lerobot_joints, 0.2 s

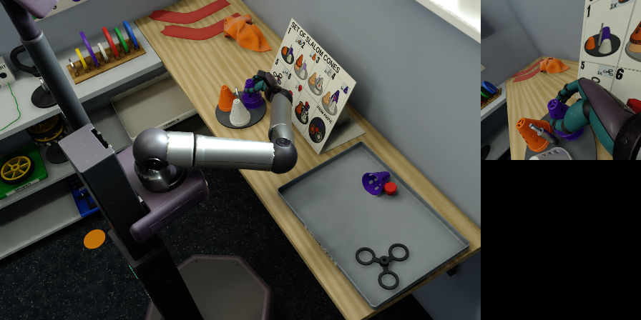R joints 33 108 75 80 -35 22 -7, 578 293 99, -36 80 -49, 91 41 -1, 39, tips 15 16 125, 24 67 125, 7 73 126, -10 41 61, -21 40 55. Torso joints 783. Base. Camera -191 -992 1434, 29 58 -76, 79 -60 -16
{"j1.pos": 33.5, "j2.pos": 107.6, "j3.pos": 75.1, "j4.pos": 79.7, "j5.pos": -35.0, "j6.pos": 21.8, "j7.pos": -6.5, "grip.pos": 40, "thumb_x.pos": 15.2, "thumb_y.pos": 15.8, "thumb_z.pos": 124.8, "index_x.pos": 24.0, "index_y.pos": 66.7, "index_z.pos": 125.1, "middle_x.pos": 6.6, "middle_y.pos": 72.5, "middle_z.pos": 125.6, "ring_x.pos": -9.8, "ring_y.pos": 40.9, "ring_z.pos": 60.6, "little_x.pos": -21.3, "little_y.pos": 40.2, "little_z.pos": 55.0, "t1.pos": 782.8, "forward.pos": 0.0, "left.pos": 0.0, "turn_left.pos": 0.0}

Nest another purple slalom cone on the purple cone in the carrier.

{"j1.pos": 33.1, "j2.pos": 109.2, "j3.pos": 74.7, "j4.pos": 78.4, "j5.pos": -35.6, "j6.pos": 21.8, "j7.pos": -8.3, "grip.pos": 25, "thumb_x.pos": 15.2, "thumb_y.pos": 19.8, "thumb_z.pos": 123.8, "index_x.pos": 23.4, "index_y.pos": 64.8, "index_z.pos": 125.1, "middle_x.pos": 6.5, "middle_y.pos": 70.2, "middle_z.pos": 125.1, "ring_x.pos": -9.9, "ring_y.pos": 41.0, "ring_z.pos": 60.3, "little_x.pos": -21.2, "little_y.pos": 39.9, "little_z.pos": 55.4, "t1.pos": 782.8, "forward.pos": 0.0, "left.pos": 0.0, "turn_left.pos": 0.0}
